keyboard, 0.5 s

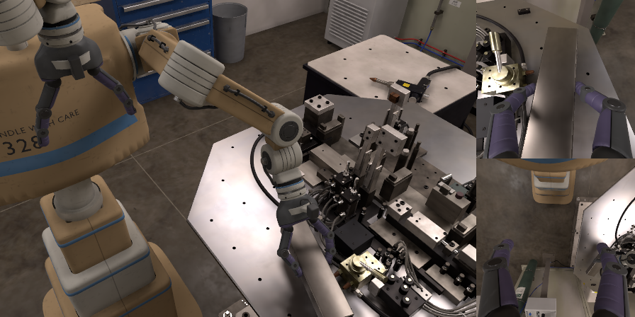R -245 405 527, 0 100 0, 82 0 57, 126, tips 0 -74 146, 0 74 147. L 158 725 463, 29 74 -61, -91 0 -42, 54, tips 0 36 146, 0 -35 146. Camera 792, 0 68 74, 100 0 0

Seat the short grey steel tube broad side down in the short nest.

L> a20 r35 w28 q1 x15
